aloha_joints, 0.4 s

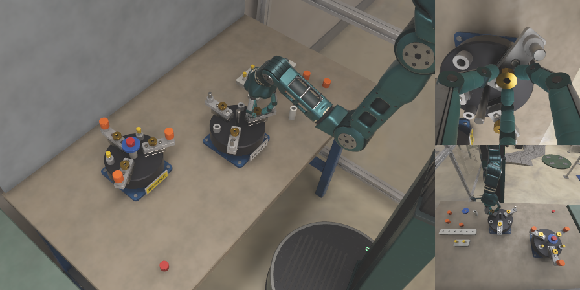R joints 9 6 107 -18 -77 -154, 455 -91 136, 0 0 -100, -80 59 0, 26, tips 0 -22 153, 17 10 153, -20 11 152. Torso joints 820. Camera 120 824 1221, 28 -53 -80, -88 -48 1
[0.152, 0.099, 1.868, -0.314, -1.342, -2.685, 0.17, 0.000, -0.022, 0.153, 0.017, 0.010, 0.153, -0.020, 0.011, 0.152, 0.820]

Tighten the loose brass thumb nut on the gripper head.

[0.073, 0.174, 1.764, -0.604, -1.572, -2.169, 0.05, 0.000, -0.009, 0.147, 0.000, 0.000, 0.144, -0.005, 0.002, 0.145, 0.820]
